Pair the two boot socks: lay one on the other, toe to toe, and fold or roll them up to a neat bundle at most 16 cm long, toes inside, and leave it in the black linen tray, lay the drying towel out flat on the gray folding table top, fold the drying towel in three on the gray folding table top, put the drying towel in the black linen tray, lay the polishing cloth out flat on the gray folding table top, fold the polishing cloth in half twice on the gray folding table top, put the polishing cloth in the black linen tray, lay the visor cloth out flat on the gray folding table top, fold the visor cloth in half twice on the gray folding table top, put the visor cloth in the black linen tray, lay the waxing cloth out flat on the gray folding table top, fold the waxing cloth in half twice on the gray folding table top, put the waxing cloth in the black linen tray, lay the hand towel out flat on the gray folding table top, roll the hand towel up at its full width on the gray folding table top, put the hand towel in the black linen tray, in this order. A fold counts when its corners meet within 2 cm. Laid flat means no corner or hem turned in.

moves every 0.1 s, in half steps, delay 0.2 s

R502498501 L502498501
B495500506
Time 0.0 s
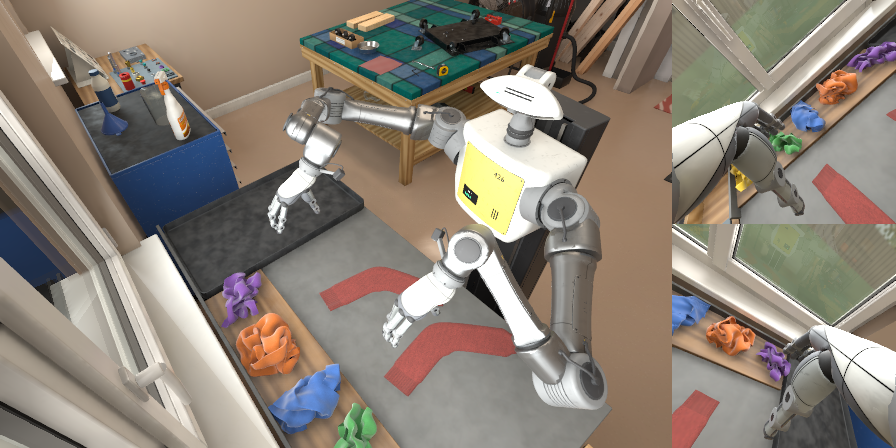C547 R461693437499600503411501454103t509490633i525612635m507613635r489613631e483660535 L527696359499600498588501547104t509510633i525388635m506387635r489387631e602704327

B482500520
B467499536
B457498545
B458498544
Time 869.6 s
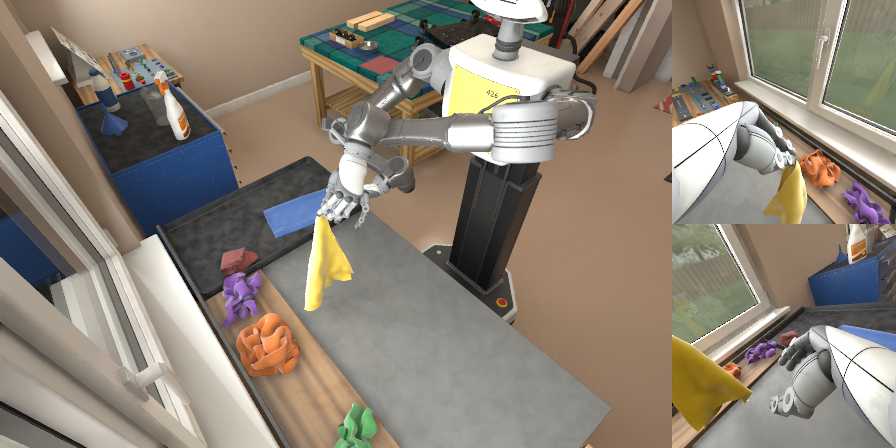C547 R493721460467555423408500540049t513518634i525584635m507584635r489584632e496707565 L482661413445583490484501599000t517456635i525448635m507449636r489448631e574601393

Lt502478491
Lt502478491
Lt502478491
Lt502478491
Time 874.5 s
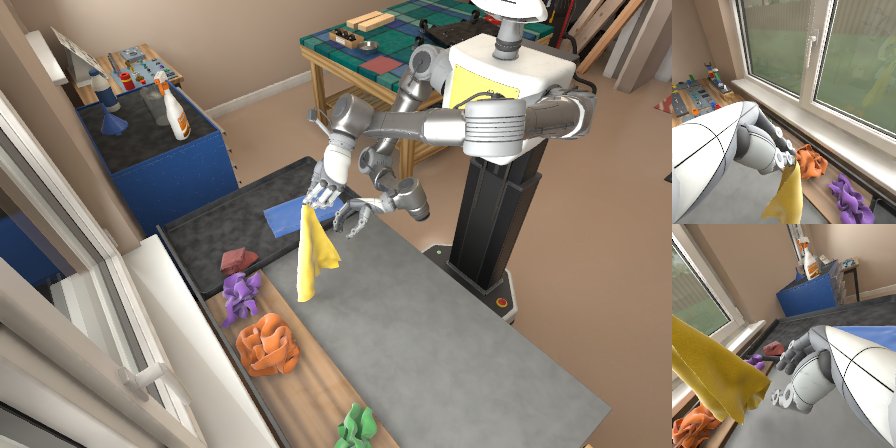C547 R489721450440554441429500571028t515530633i524572635m506575635r489575632e521725542 L472661424444583490484501599000t517456635i525448635m507449636r489448631e565603401

R498496479499522502500e549506444 L484498523t502478491
R498496479499520502500i500502500e548502445 L483498525t502478491
R497498481499520502500 L483498525t502478491
R497498481499520502500 L484498523t502478491
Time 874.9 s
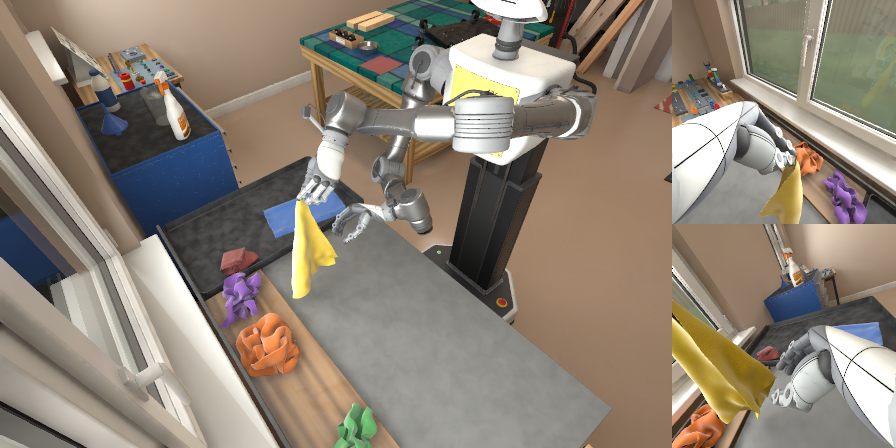C547 R488720445431553450441500581031t515527634i524574636m507575635r489575632e532728530 L468661428444583490484501599000t517456635i525448635m507449636r489448631e561603406

R495496482499518502500 L487498522t502478491
R496496485499514502500 L489498516t502478491
R499498492500510500500 L495498511t502478491
Lt502478491
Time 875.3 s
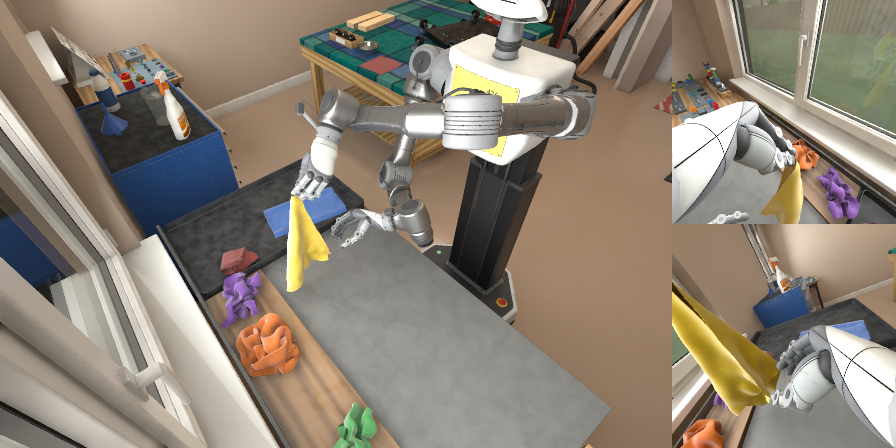C547 R486720441425552460453500588032t515527634i525575635m507575635r489575632e538726520 L464661433444583490484501599000t517456635i525448635m507449636r489448631e557605410

Lt502478491
Lt502478491
Lt502478491
L502498501t502478491
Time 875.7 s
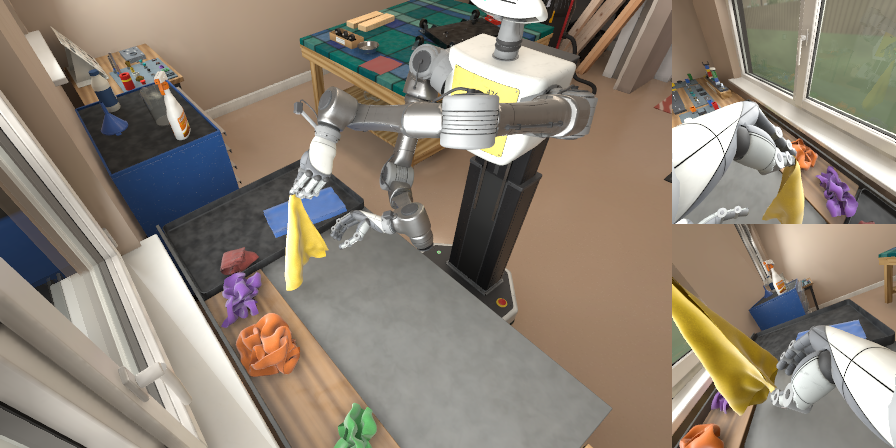C547 R486720441424552462456500590032t515527634i525575635m507575635r489575632e538725517 L464661434444582490484501599000t517456635i525448635m507449636r489448631e556605411

Lt502478491
Lt502478491
Lt502478491
Lt502478491
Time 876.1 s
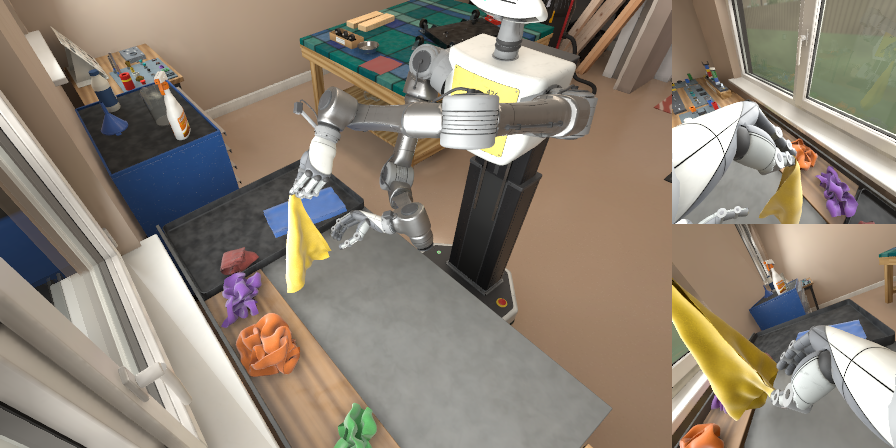C547 R486720441424552462456500590032t515527634i525575635m507575635r489575632e538725517 L464661433444582490484501599000t517456635i525448635m507449636r489448631e556605411

Lt502478491
Lt502478491
Lt502478491
R500498503 L502496504t502478491
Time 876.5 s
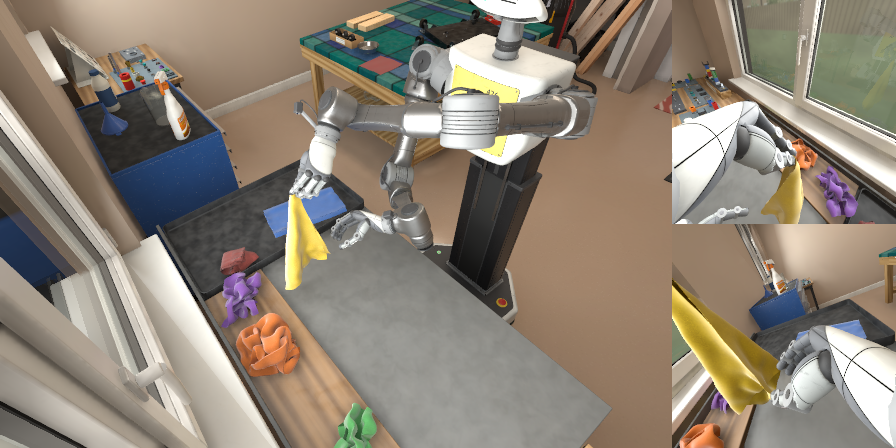C547 R486720441424552462456500590032t515527634i525575635m507575635r489575632e538725517 L464661433444582490484501599000t517456635i525448635m507449636r489448631e556605411

Lt502478491
Lt502478491
Lt502478491
L502498501t502478491
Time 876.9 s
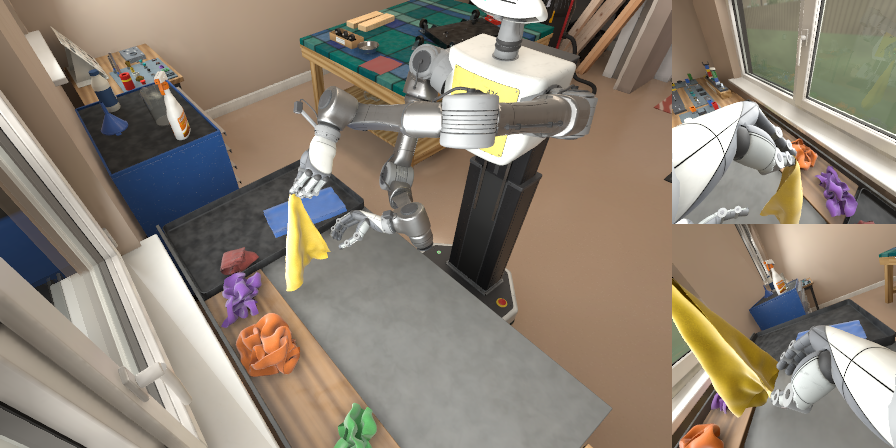C547 R486720441424552462456500590032t515527634i525575635m507575635r489575632e538725517 L464661434444582490484501599000t517456635i525448635m507449636r489448631e556605411

Lt502478491
Lt502478491
Lt502478491
Lt502478491
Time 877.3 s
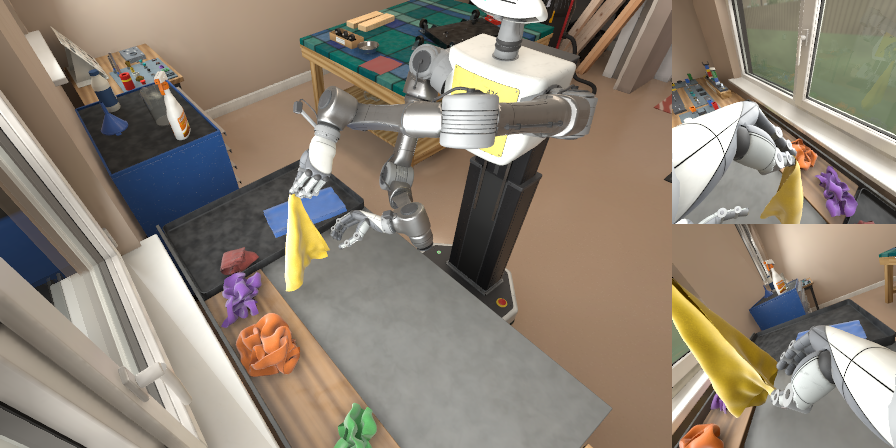C547 R486720441424552462456500590032t515527634i525575635m507575635r489575632e538725517 L464661434444582490484501599000t517456635i525448635m507449636r489448631e556605412

Lt502478491
Lt502478491
Lt502478491
Lt502478491
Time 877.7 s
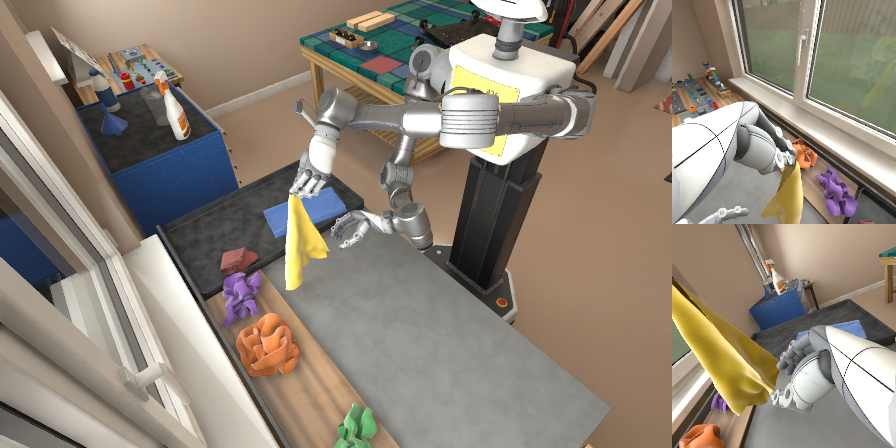C547 R486720441424552462456500590032t515527634i525575635m507575635r489575632e538725517 L464661434444582490484501599000t517456635i525448635m507449636r489448631e556605411

Lt502478491
Lt502478491
Lt502478491
Lt502478491
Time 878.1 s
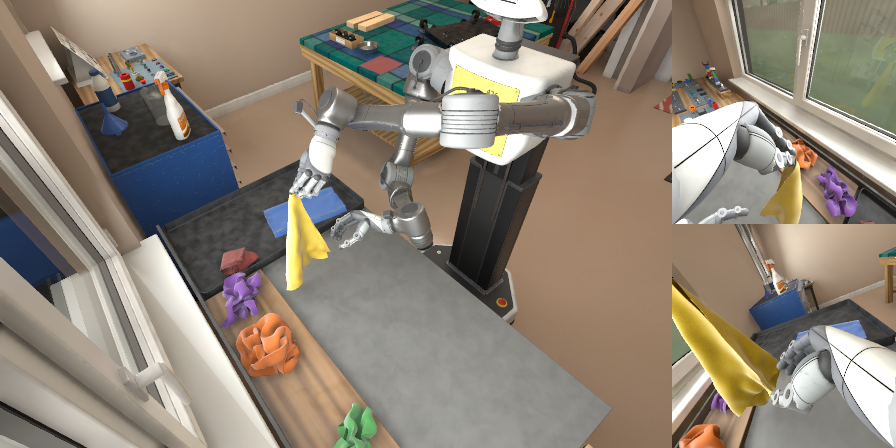C547 R486720441424552462456500590032t515527634i525575635m507575635r489575632e538725517 L464661434444582490484501599000t517456635i525448635m507449636r489448631e556605411

Lt502478491
Lt502478491
Lt502478491
Lt502478491
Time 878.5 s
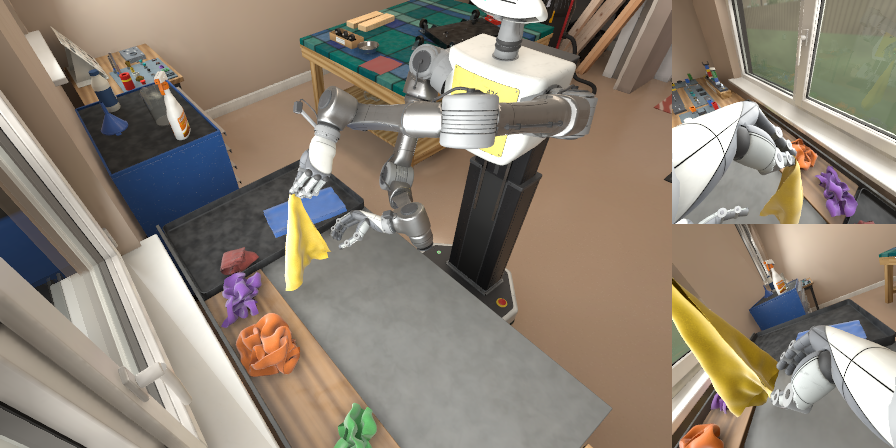C547 R486720441424552462456500590032t515527634i525575635m507575635r489575632e538725517 L464661434444582490484501599000t517456635i525448635m507449636r489448631e556605411

Lt502478491
Lt502478491
Lt502478491
Lt502478491
Lt502478491
Lt502478491
Lt502478491
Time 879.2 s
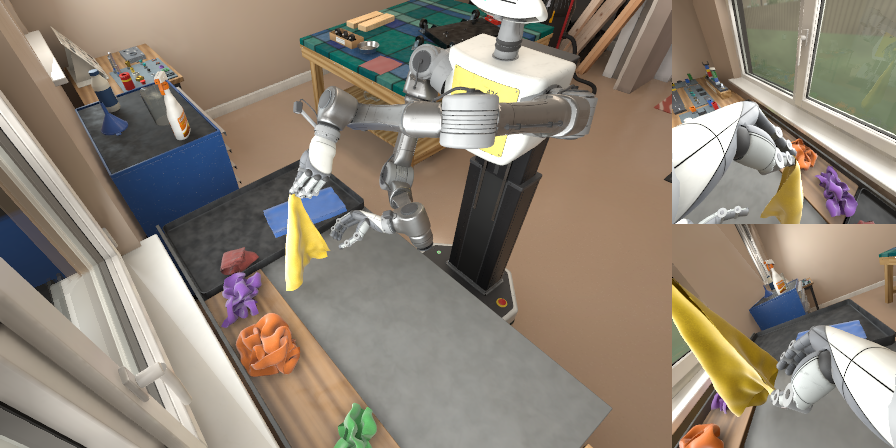C547 R486720441424552462456500590032t515527634i525575635m507575635r489575632e538725517 L464661434444582490484501599000t517456635i525448635m507449636r489448631e556605411

Lt502478491
Lt502478491
Lt502478491
Lt502478491
R498500499 Lt502478491
R494504498 Lt502478491
